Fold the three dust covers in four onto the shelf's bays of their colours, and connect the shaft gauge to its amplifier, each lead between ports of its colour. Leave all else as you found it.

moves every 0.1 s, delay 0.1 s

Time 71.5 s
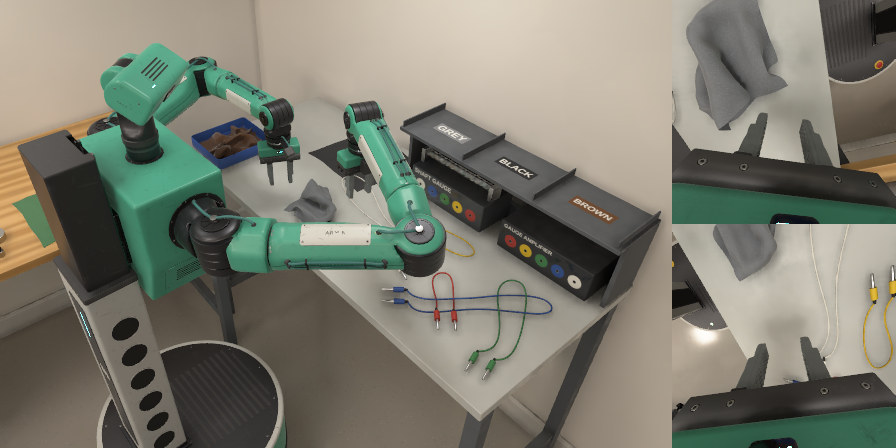C540 R514723547500600500586500551040e539690460 L462745588500600501402500479042e398696657

R507496490500489500500 L504505482500503500500
R504497493500493500500 L503503488500502500500
R501498497 L501501495
R500499499500499500500
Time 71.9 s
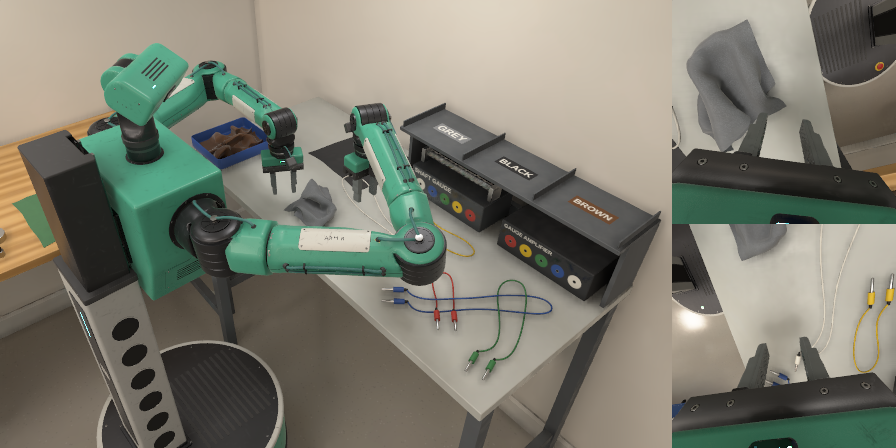C540 R517722543500600500577500563040e539691455 L464748582500600500401500483042e406697654

R499499500
hold
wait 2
R498499501 L498500500
R497499501
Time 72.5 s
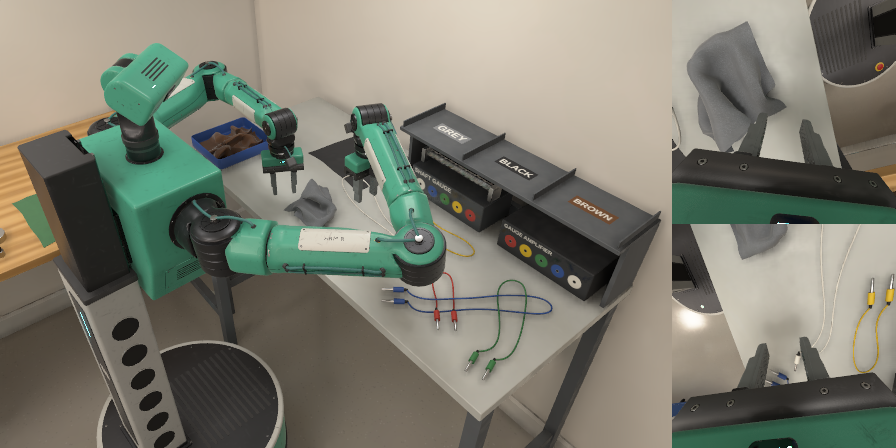C540 R518722543500600500577500564040e539691455 L464748582500600500401500483042e406697654

hold
L498499500
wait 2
L500503501500501500497
L501508502500501500493
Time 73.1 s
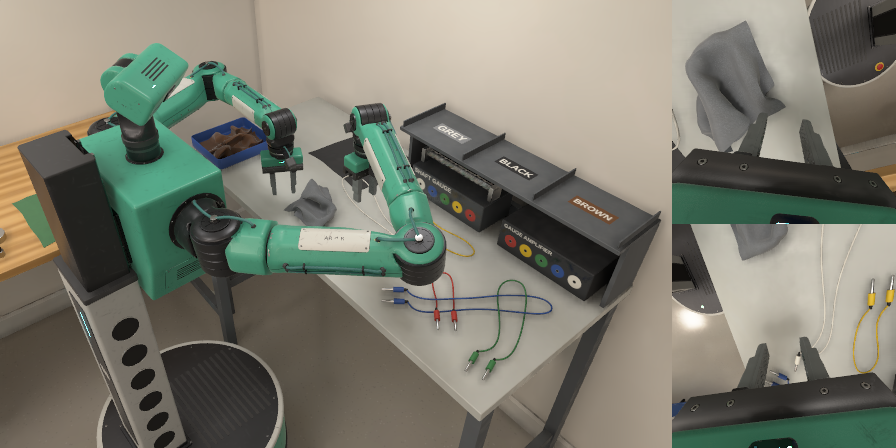C540 R517722543500600500577500563040e539691455 L464748582500600500401500483042e406697654

L503515503500501500500
L504520504500502500500
L504522503
L503520503500501499500e499510500
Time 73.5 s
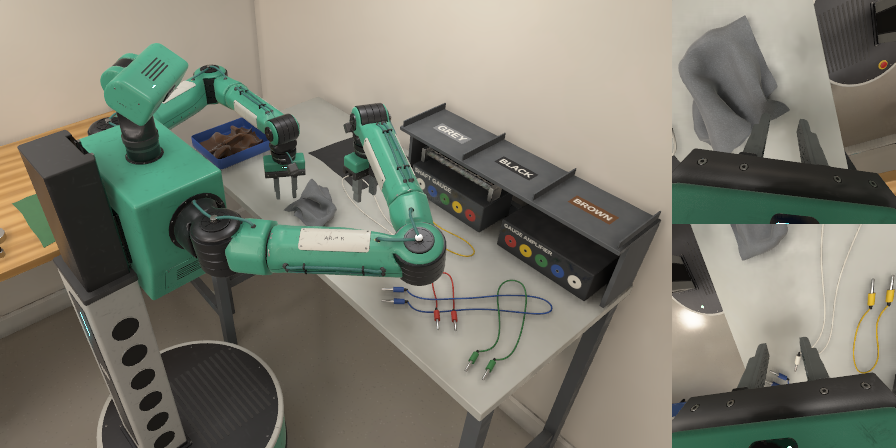C540 R517722543500600500577500563040e539691455 L465754583500600500401500485035e406701654

L502516502500501499500e499507500
L501513501500501500497e500506500
Re500499501 L499511500
L499510500
